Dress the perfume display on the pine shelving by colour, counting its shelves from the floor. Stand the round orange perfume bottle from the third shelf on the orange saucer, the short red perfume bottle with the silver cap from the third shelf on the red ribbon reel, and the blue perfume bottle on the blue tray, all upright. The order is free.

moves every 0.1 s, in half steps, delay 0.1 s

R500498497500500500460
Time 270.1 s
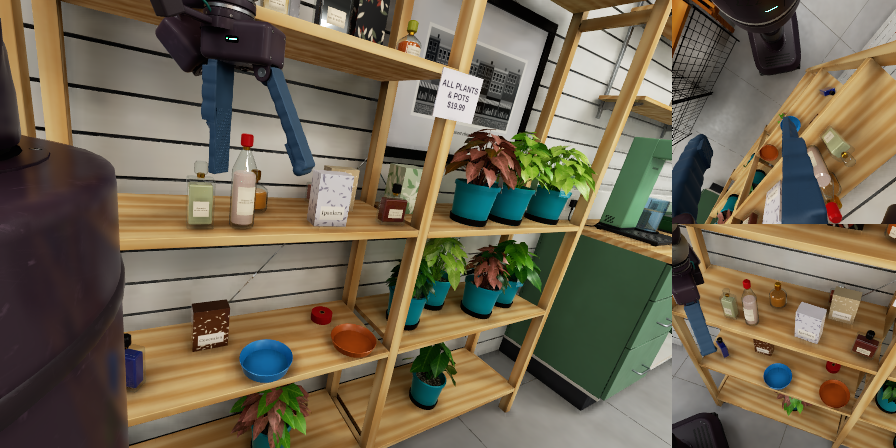C518 R463529368500600499404500528116e450399341

R501498492499504501460
R501500480496508501460
R500502470491516502460
R500504460488522505469
R498502459485524508500
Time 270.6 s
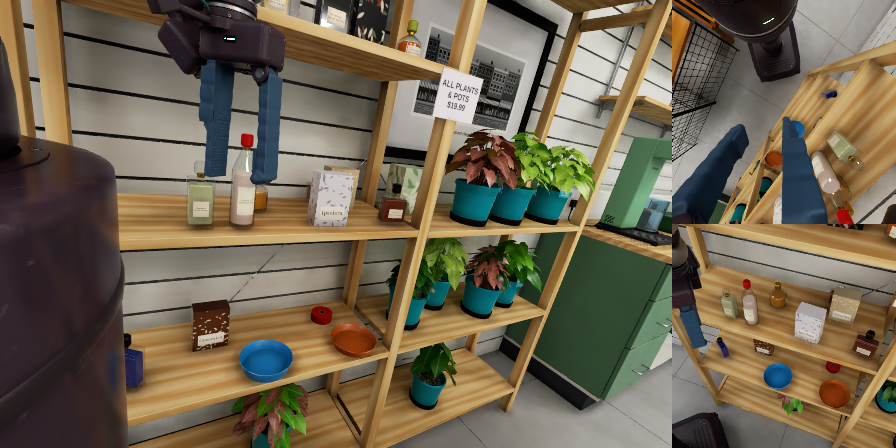C518 R463530364498600495407500537056e450400341

R495500459484526509500
R491496465482528510500
R491494468482528510500
R488494468481526512500
R487494474484526512500
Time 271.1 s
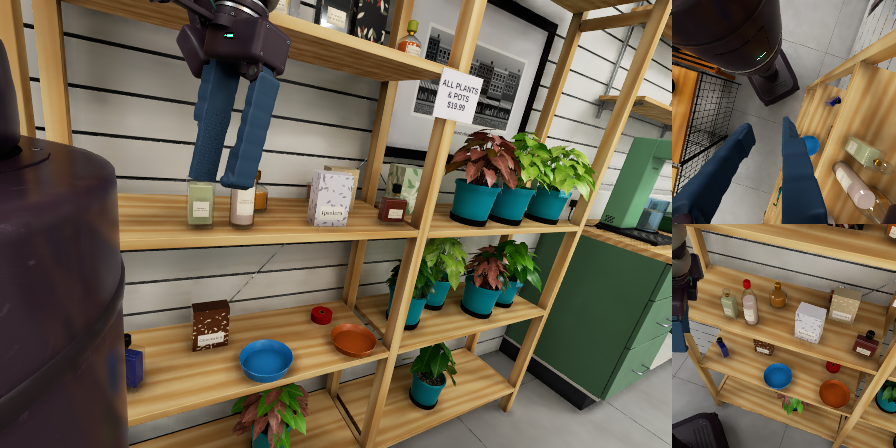C518 R461529354485597481421500561050e456402345

R490492480487520512500
R494492484491514508500
R496496490494510505500
hold
R497496497
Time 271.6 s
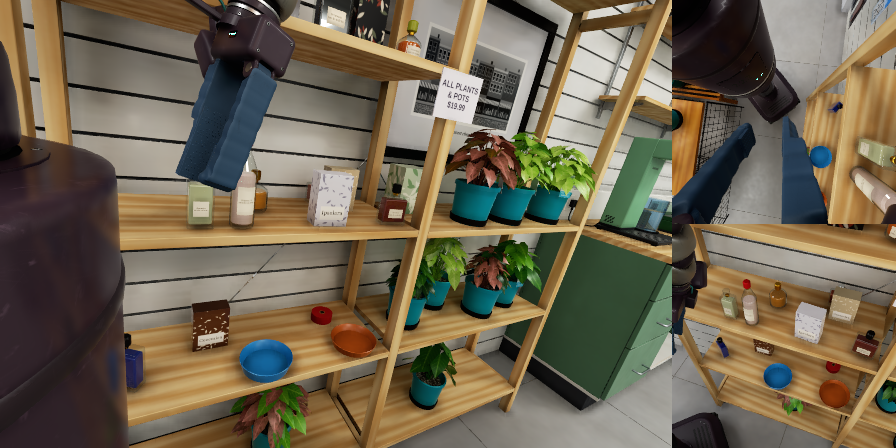C518 R460528351476594476429500571050e461403346

hold
R499498499
hold
hold
R500502497e496506501
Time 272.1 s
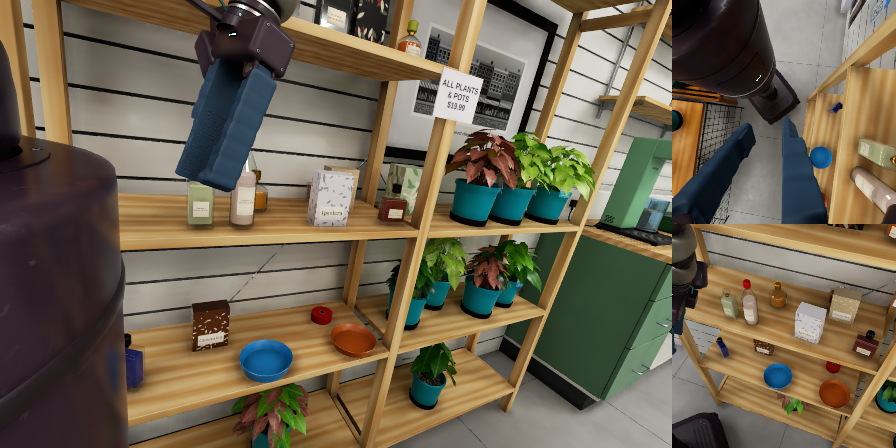C518 R460528351476594475429500571050e461403347

R499510499e496514501
R499518499e499520501
R500524497e500528500
R500532497e500536500
R500540497e500542500
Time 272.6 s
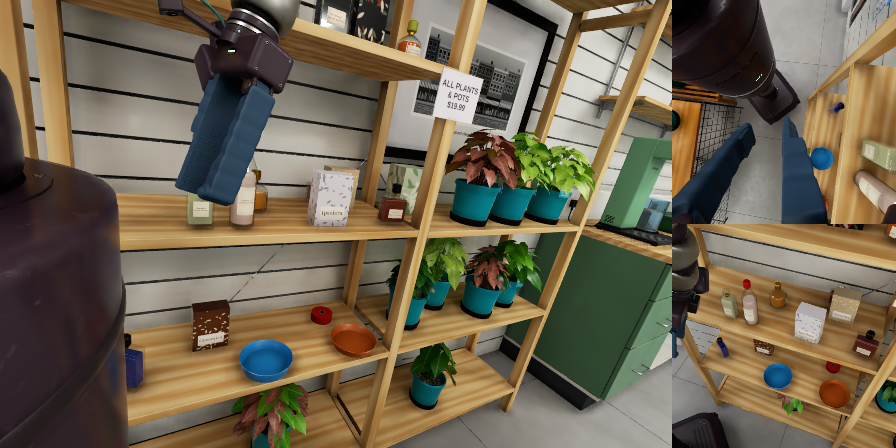C518 R460534351476594475429500571050e461407347

R499546499e503546503
R499550499e504550504
R500546497e501546501
R500540497e500542500
R499538499e500540500
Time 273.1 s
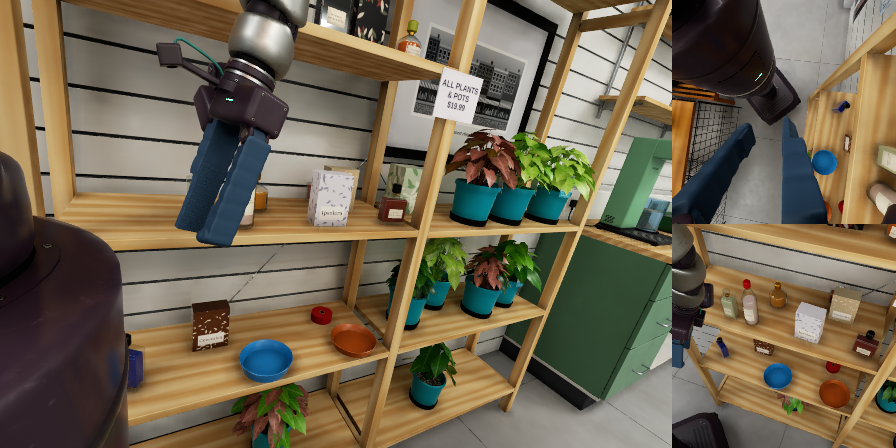C518 R460547351476594475429500571050e461420348

R499538499e500540500
R499538499e499540499
R499536499e499540499
R500540497e500542500
R500540497e500542500
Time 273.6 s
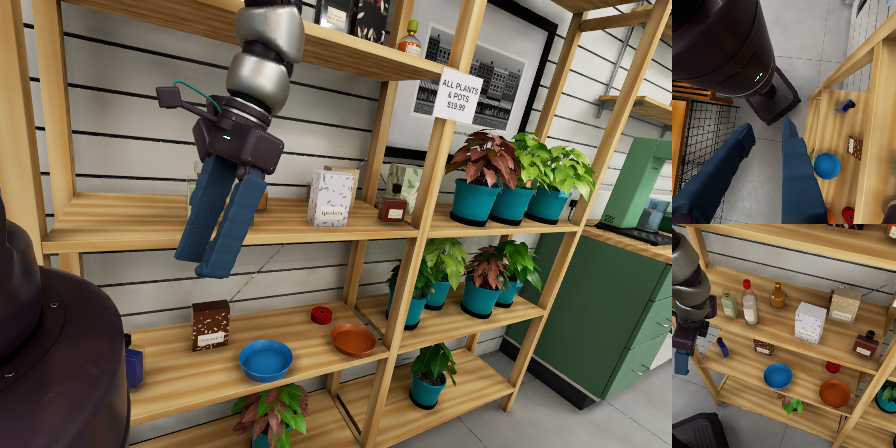C518 R460559351476594475429500571050e461433348

R499536499e500540500
R499534499e499540499
R499538499e500542500
R500542497e501544501
R500542497e501544501
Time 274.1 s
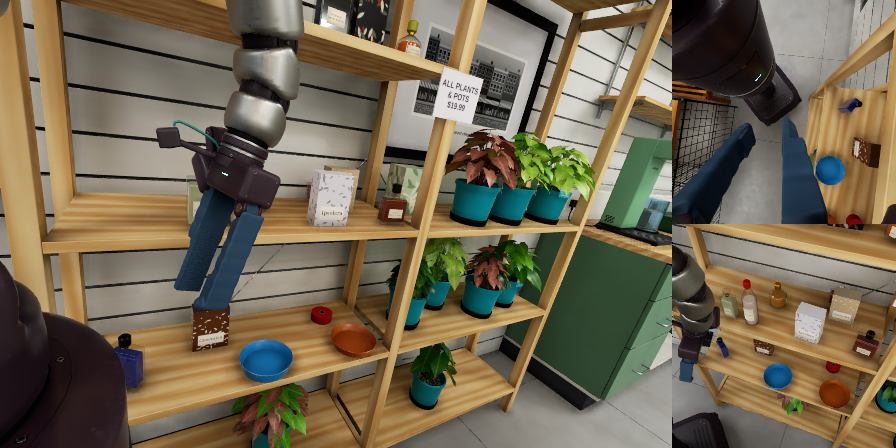C518 R460569351476594475429500571050e461442347

R499540499e500544500
R499540499e500544500
R499542499e500544500
R501542499e501544501
R501536499e499540499
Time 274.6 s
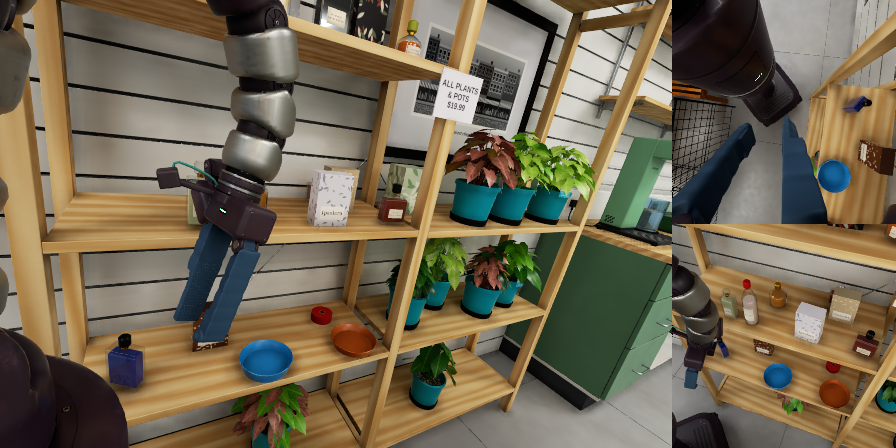C518 R460581350476594475429500571050e461454348

R499538499e499542499
R499542499e500544500
R499542499e501546501
R499540499e500544500
R499540499e500544500
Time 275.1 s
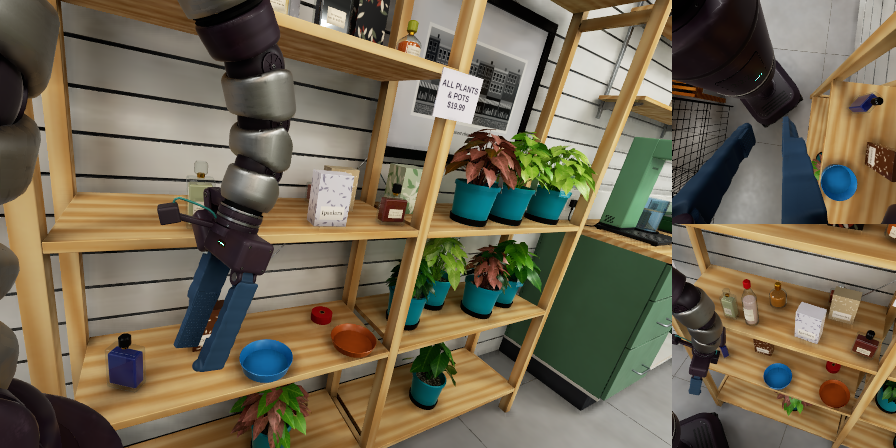C518 R460594351476594475429500571050e461468347

R500542497e500544500
R500540497e500544500
R499534499e497540497
R500526500e495534494
R500518500e497524497
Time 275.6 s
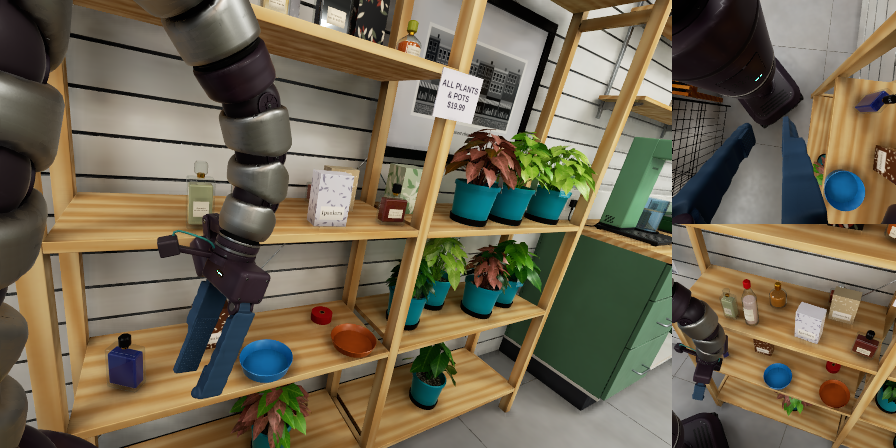C518 R460604350476594475429500571050e461477347

R500510497e500514500
Re501506504
hold
hold
hold
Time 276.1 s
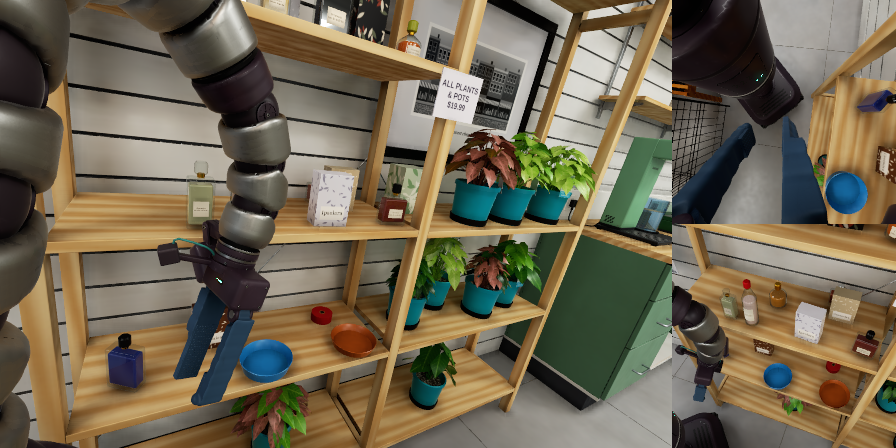C518 R460606350476594475429500571050e460480347

R496502504498506504500
R492504509495514507500
R486508515491522511500
R481512517491526514500
R479514521490530516500
R476512527490532519500
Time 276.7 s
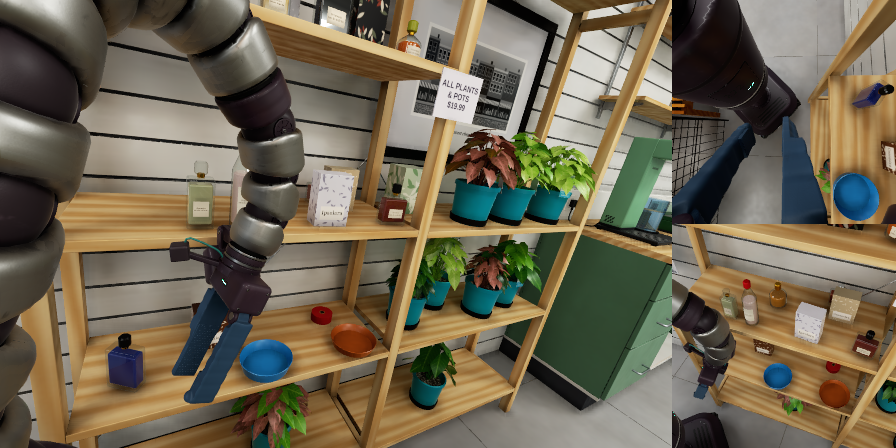C518 R457608354466590474440500580050e467485352

R475512530490532519500
R474512534493532519500
R472510538494532521500
R469510541496534522500
R469510543497532521500
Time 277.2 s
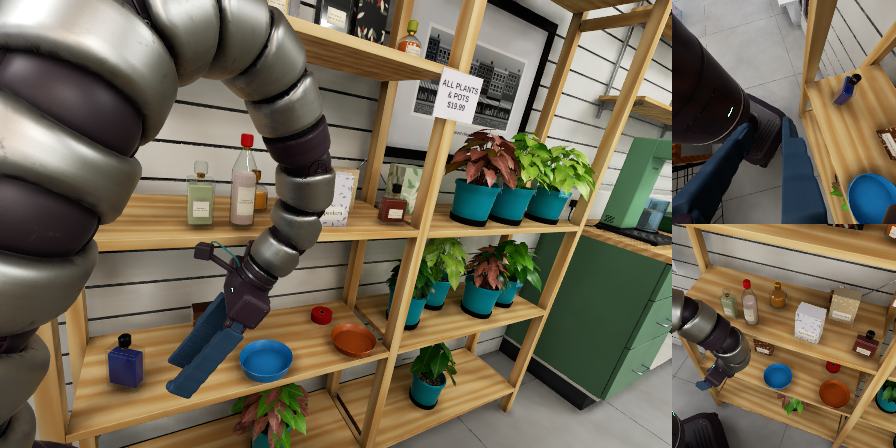C518 R450611363443580479466501594050e483495358

R467510545497532521500
R467510548499534523500
R467508550501534523500e551550495
R466508552501532523500e547552493
R466510552503532521500
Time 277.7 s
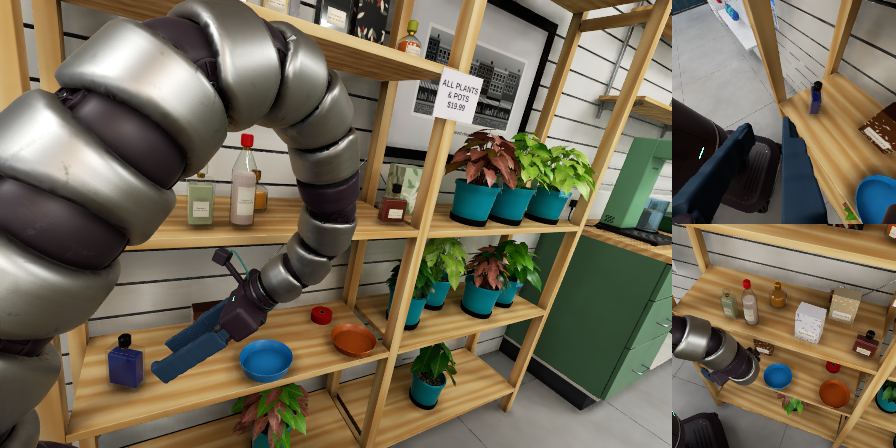C518 R441615375424565496495500600050e498508360

R463510554504534520500
R458510556504534520500
R454514554504532520500
R450514552506528519500
R452514542506524513500
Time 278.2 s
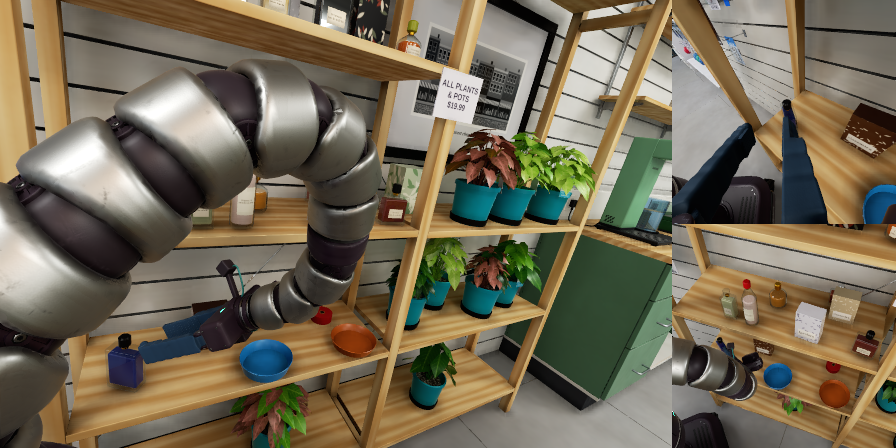C518 R431619391415549520524501597050e509525356

R458514531505518509500
R475506517
hold
R499496499501502499500
hold
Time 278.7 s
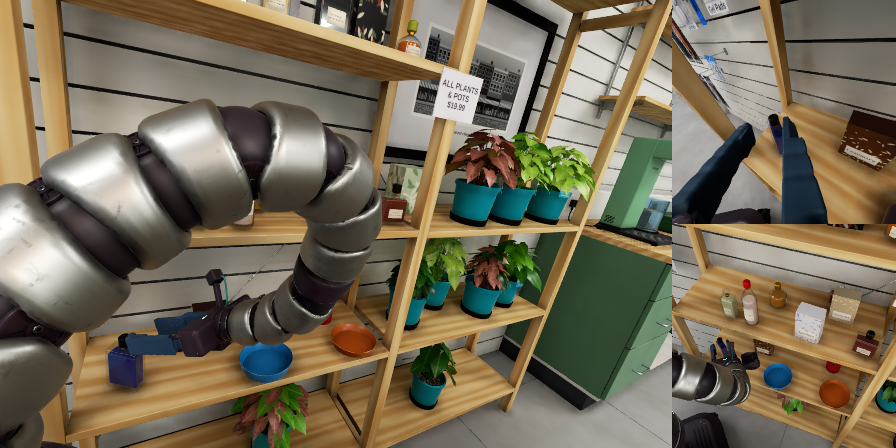C518 R423622398415541532535501594050e510537355

R494498500
R480504502
R466510504
R448518508
R438526512
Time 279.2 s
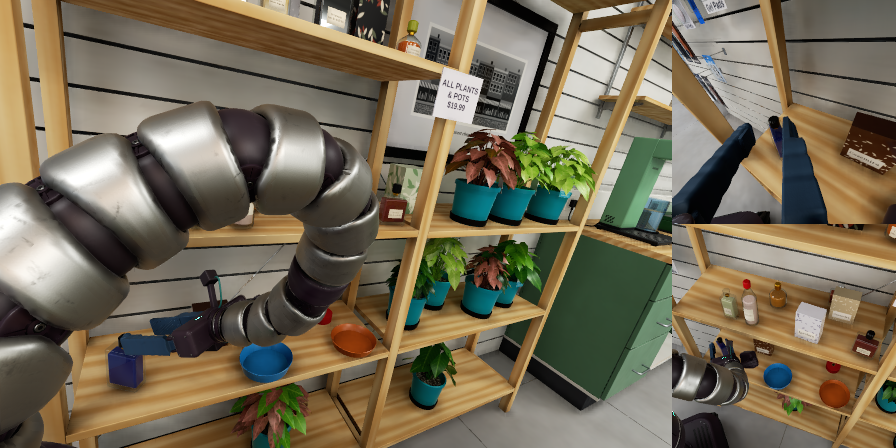C518 R419623398415541533536500593050e508539355

R441526512e463534522
R451520511e468528521
R465514509
R476508506
R487500501
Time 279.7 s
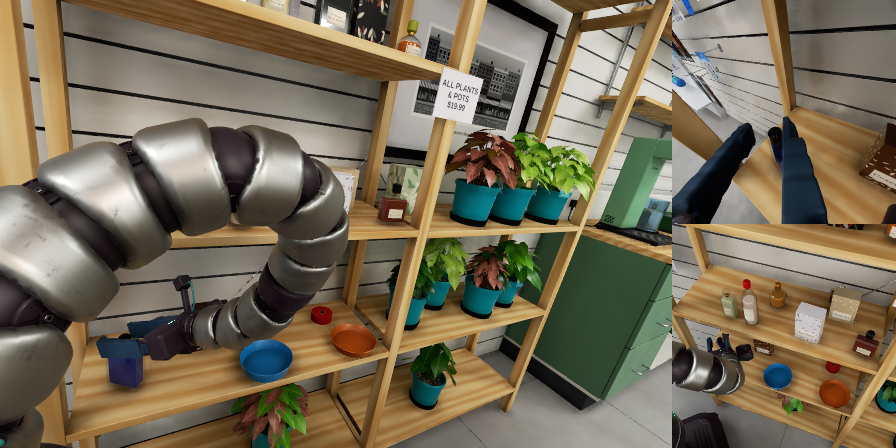C518 R405630402415541532536500593050e499547361

R496500496501500499460
R499498496501500499460
R499498496500502500460
R500498497500500500465
hold
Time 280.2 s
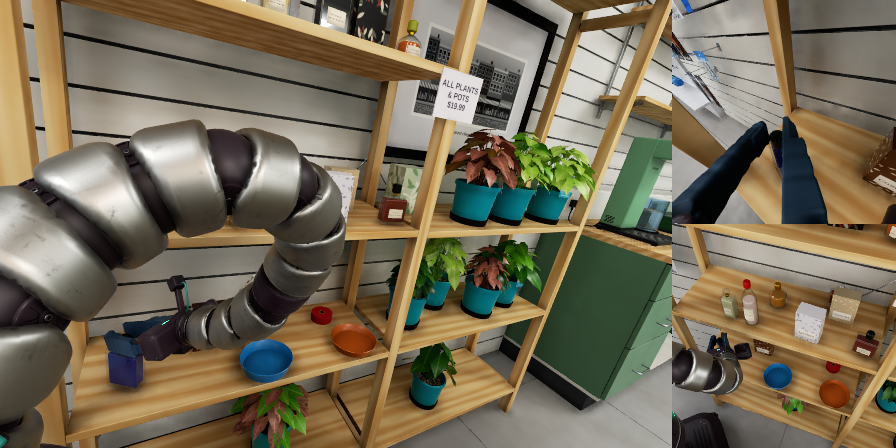C518 R403630402415541533536500593023e499548360

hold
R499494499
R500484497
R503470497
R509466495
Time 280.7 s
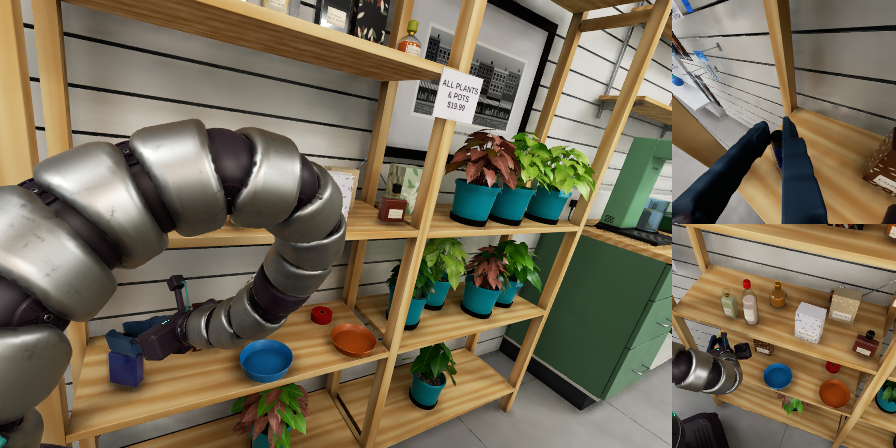C518 R404629402415542533536499593023e499547360

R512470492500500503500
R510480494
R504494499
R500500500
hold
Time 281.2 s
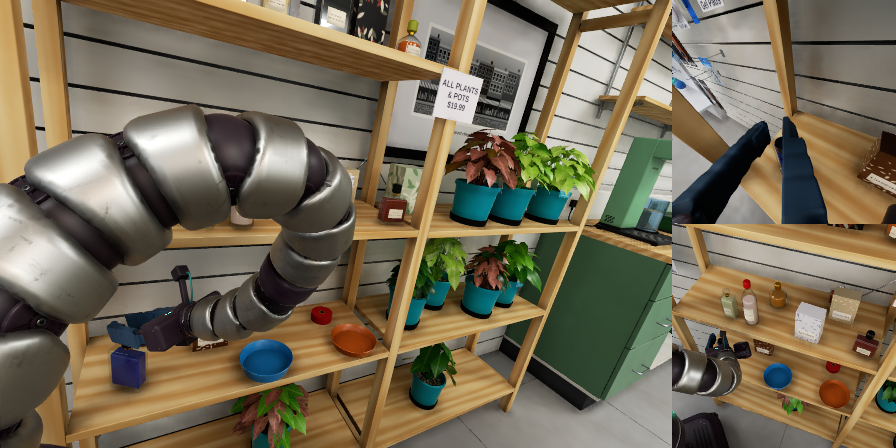C518 R406624401415541533536500593024e501542358

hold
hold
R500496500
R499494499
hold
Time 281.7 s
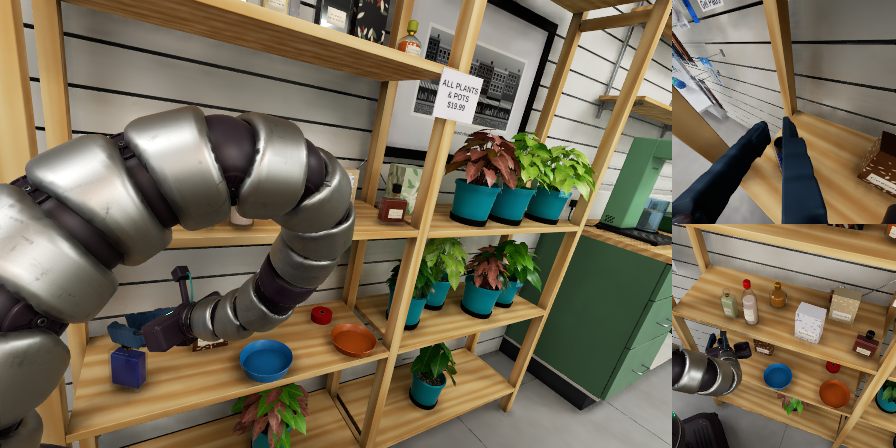C518 R406624401415541533536500593022e501542358

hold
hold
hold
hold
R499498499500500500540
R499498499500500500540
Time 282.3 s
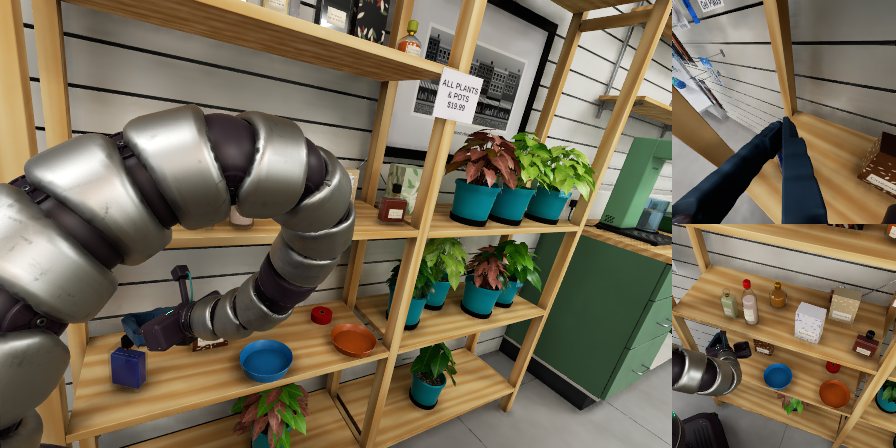C518 R406623401415541533536500593000e501542358

R499496499500500500540
R500496500500500500539
hold
hold
hold
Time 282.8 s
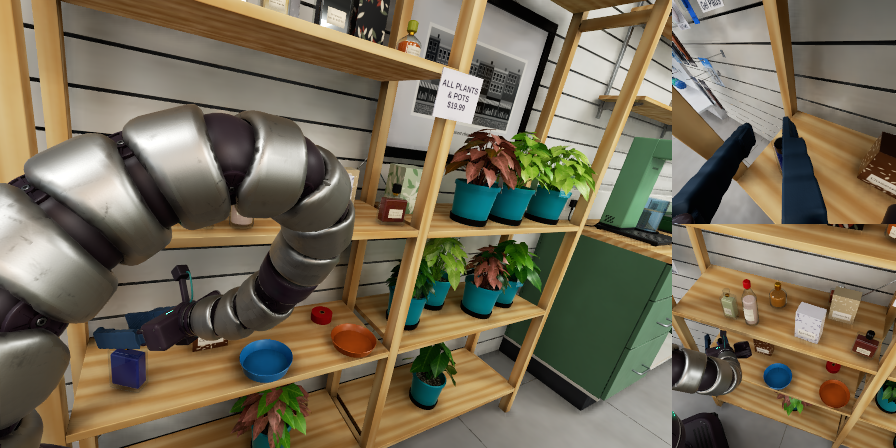C518 R406623401415541533536500593050e501542358

R500498497
hold
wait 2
R508500501
R515504502
R507516502
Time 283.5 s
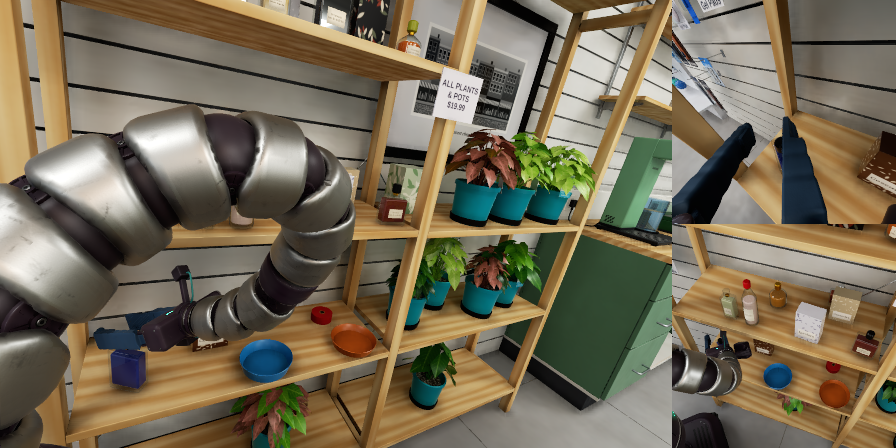C518 R406624401415541533536500593050e501542358

R492528499
R486530499
R489522499
R493510498
R497500497501500499460
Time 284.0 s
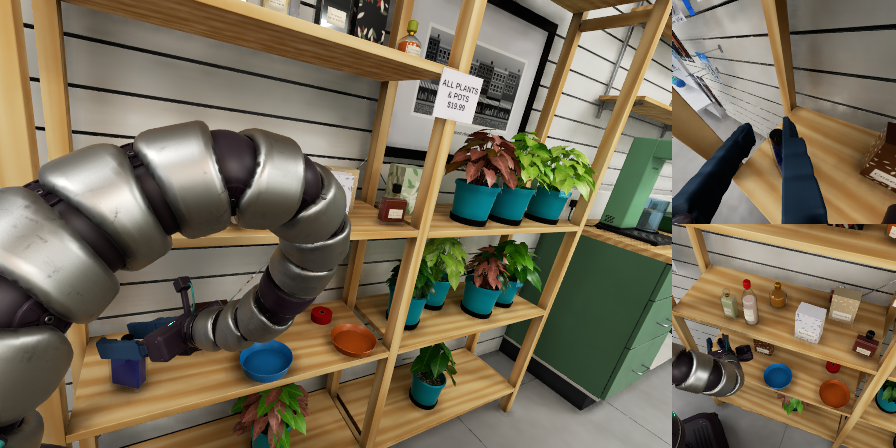C518 R406630401415540533536500593050e501548360

R499496496501500499460
R499498496500500500460
R499498496500500500471
hold
hold
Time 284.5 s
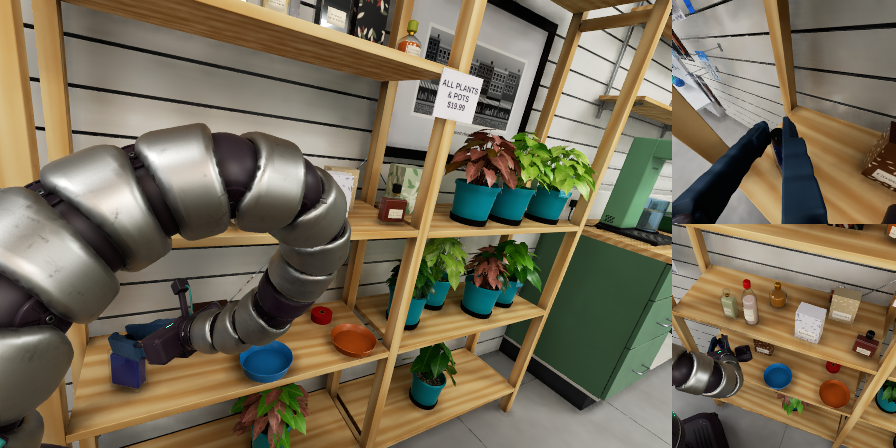C518 R405631401415540533536499593023e501549359

R499496499
R500484497
R504472496
R509466495
R513470494
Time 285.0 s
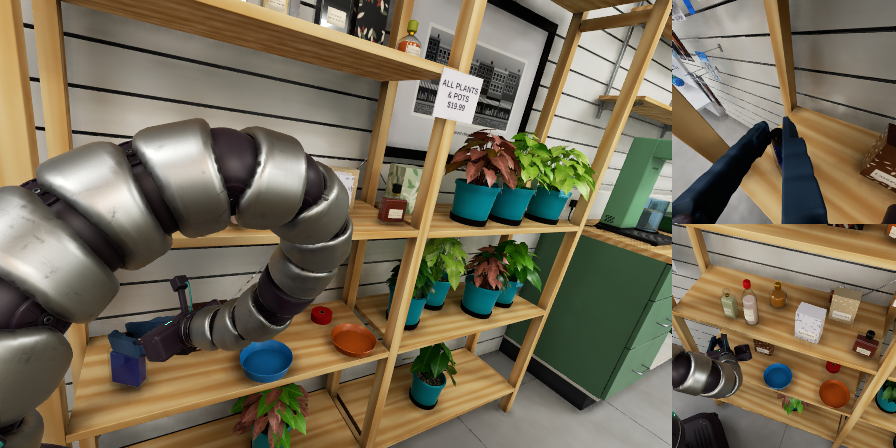C518 R406628400415541533536499593022e501546358

R509480495
hold
hold
hold
hold
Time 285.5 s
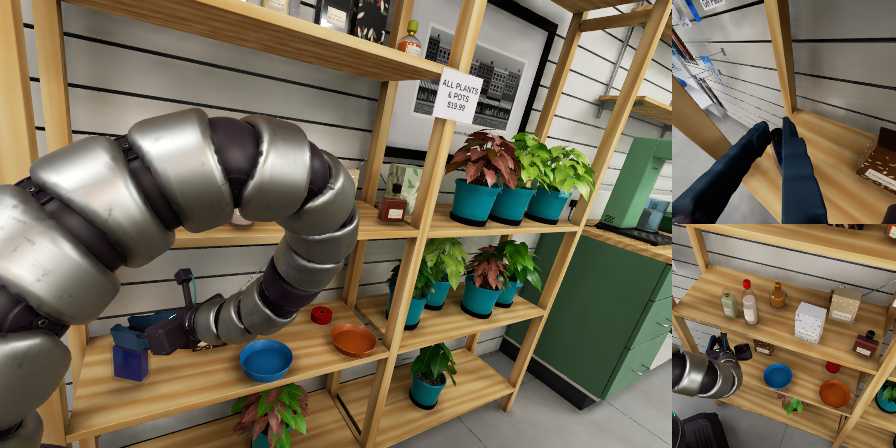C518 R408624400415541533536500593022e503543357

R519490497
R541484498
R566478503
R582478505
R594478510
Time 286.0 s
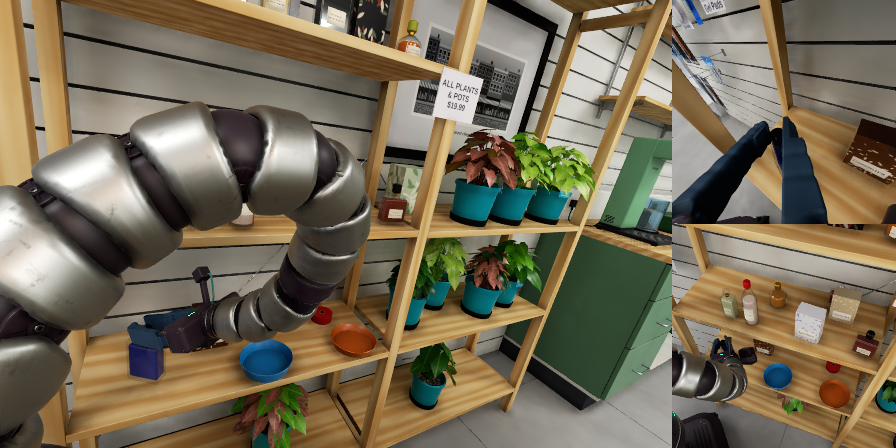C518 R418622400415541533536500593022e507539356

R598478515
R599480519
R601484520
R599484522
R599484525
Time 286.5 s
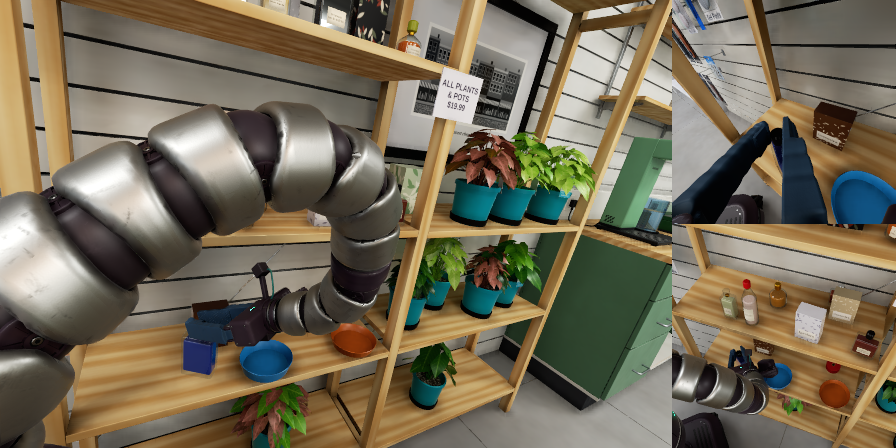C518 R445618404414541532535500594022e516532355

R599486522
R598486523
R600486526
R598490526
R599492527
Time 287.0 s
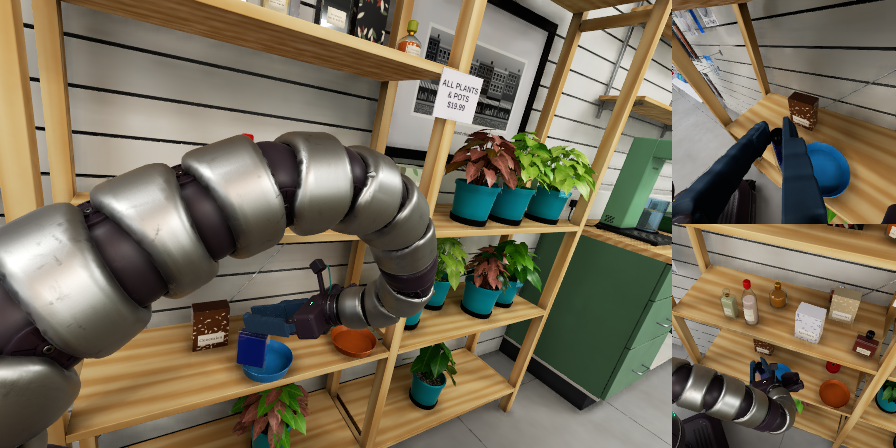C518 R473615411414541531535501594022e527533356

R597490529
R592494531
R583496531e539550505
R559502531e536550508
R538504528e522544504
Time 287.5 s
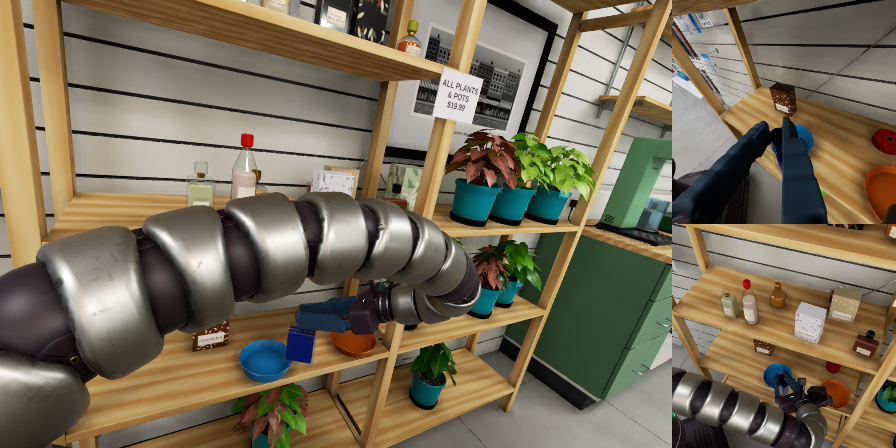C518 R499614419415542531535501594022e537543359

R513500518e510526505
R504496507e503508497
hold
hold
R499496499
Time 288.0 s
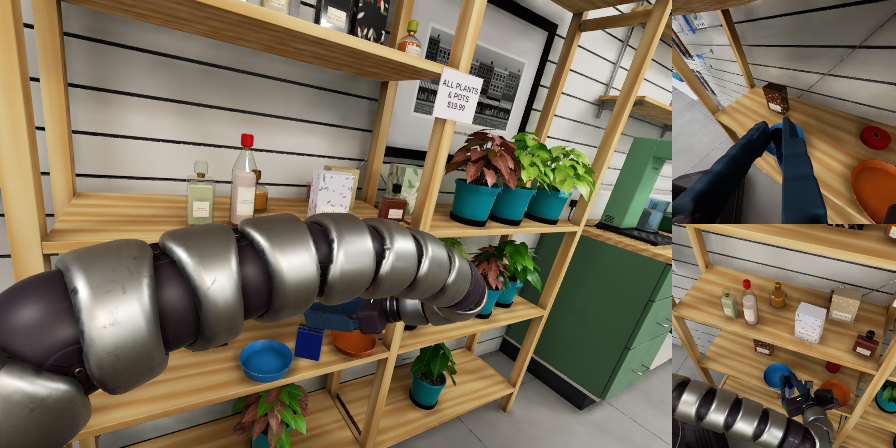C518 R502615422415541533536500593022e540549359

hold
hold
R496496498
hold
hold
R499496499
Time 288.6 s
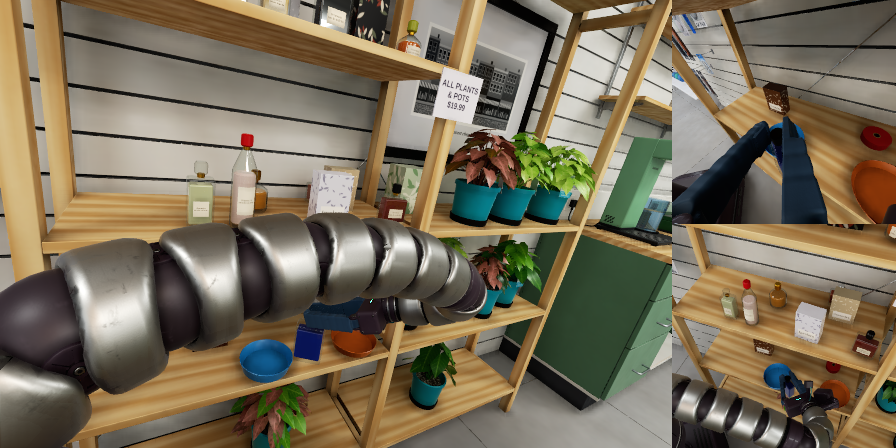C518 R502615422415541533536500593022e540549359

hold
R489496502
R473498508
R451502514
R432508520
R419518523
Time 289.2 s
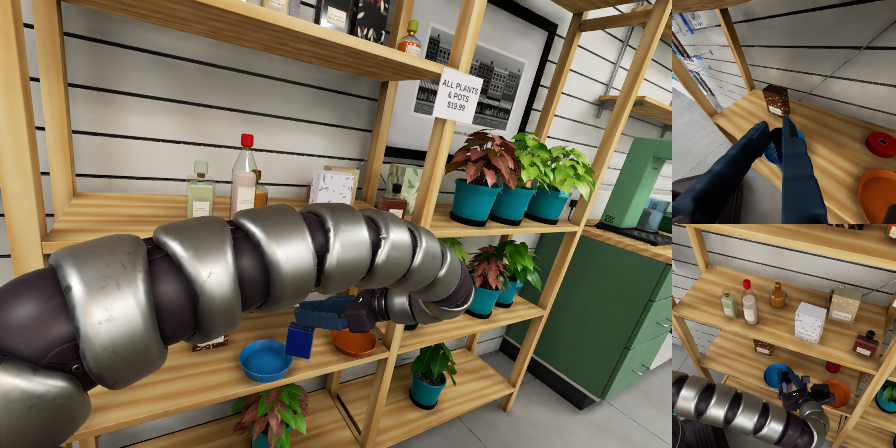C518 R494616424415540534537499593022e537547361

R416528523
R429540520
R454542511
R476540506
R486530502
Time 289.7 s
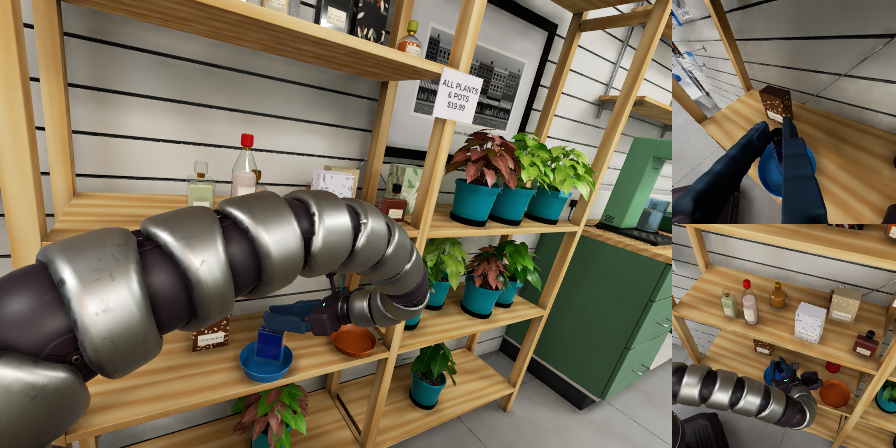C518 R477626430415540533536500593022e528549369

R494516500
R499504499
R499500499500500500527
hold
hold
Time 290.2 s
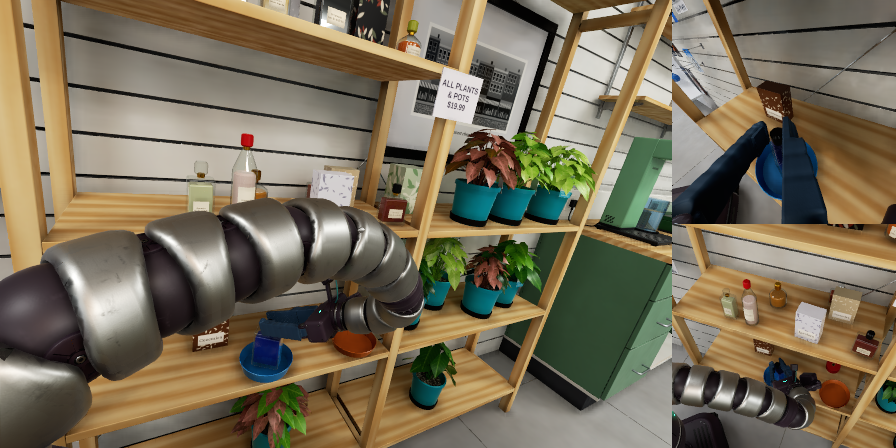C518 R476630430415540533536500593033e527553370

R499496499
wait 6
R499496499
hold
hold
R507494499
R518490500
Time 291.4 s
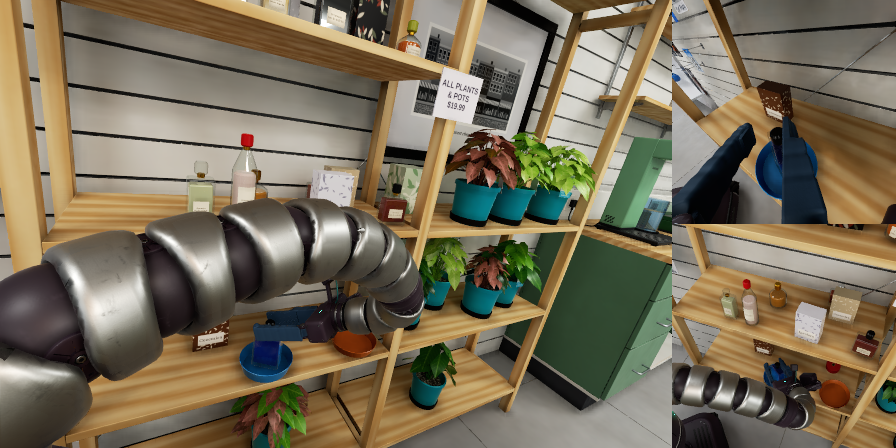C518 R477630430415540533536500593050e527554370

R540482491
R559472482
R570450476501508501500
R567432470502514506500
R563414468502518506500
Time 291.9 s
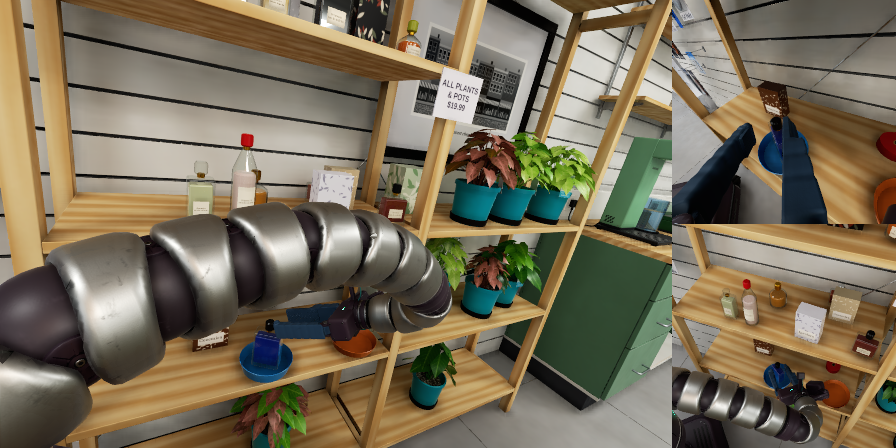C518 R491622426416540536540500592050e533551365

R554408471501520504500
R546400473501520504500
R540394473501520504500
R533394477501518501500
R528392478501518501500
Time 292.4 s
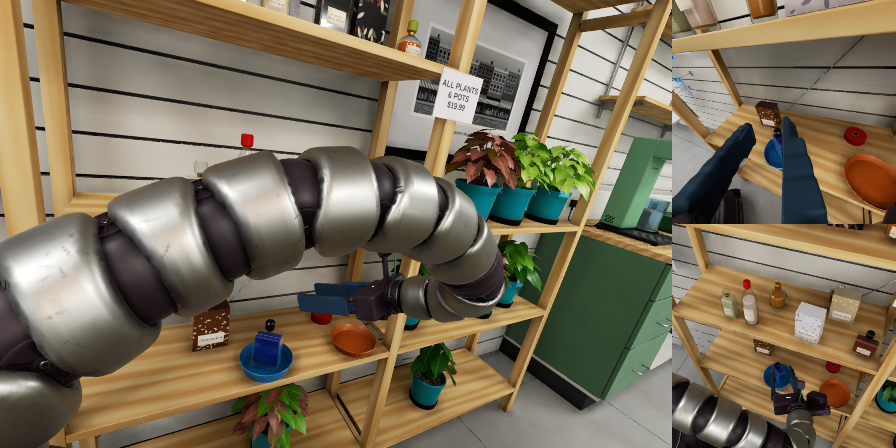C518 R504597418424536554557500582050e539530345

R524392482501518501500
R518388484503518503500
R515386490504518504500
R513390497504518504500
R509388508504520504500e466426461
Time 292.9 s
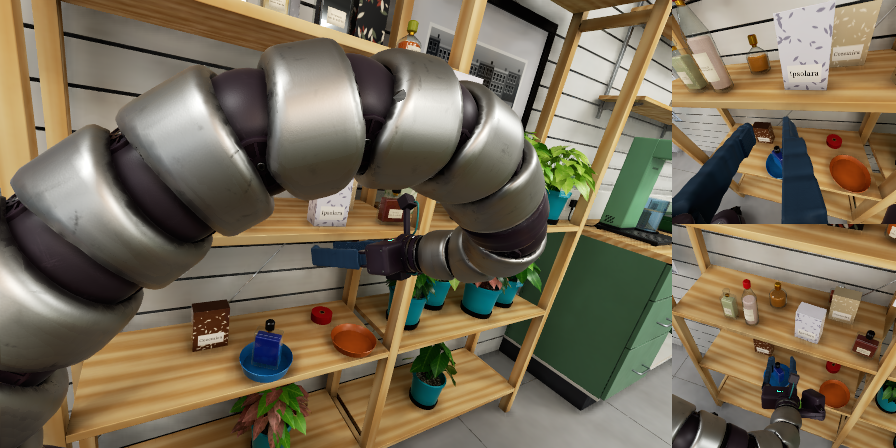C518 R510568415435534568572499569050e534507326

R509386519504522504500
R508390527503524503500
R508394539505524503500
R505398549505526503500
R503400561507528502500
